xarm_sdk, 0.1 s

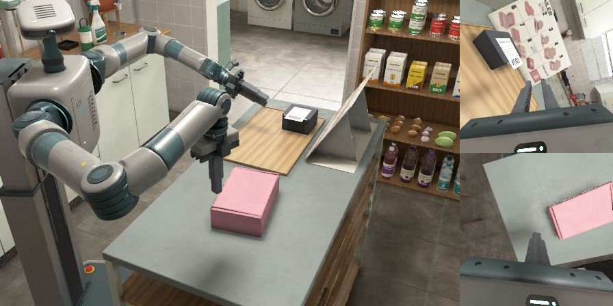R 571 -289 218, 0 0 -100, 71 71 0, 0. L 704 371 173, 85 -41 -33, 16 -40 90, 26. Base. Camera 682 -1358 992, -6 85 -52, 100 6 -1
right.set_servo_cartesian([571.4, -289.0, 218.2, -179.9, 0.1, 134.9])
right.set_gripper_position(0)
left.set_servo_cartesian([704.5, 370.8, 172.6, 110.1, -16.2, 58.5])
left.set_gripper_position(173)
base.move(0.0, 0.0, 0.0)

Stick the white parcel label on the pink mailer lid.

right.set_servo_cartesian([571.9, -289.5, 217.6, -179.9, 0.0, 134.9])
left.set_servo_cartesian([712.1, 399.2, 163.6, 104.9, -7.9, 62.8])
base.move(0.1, 0.0, 0.0)
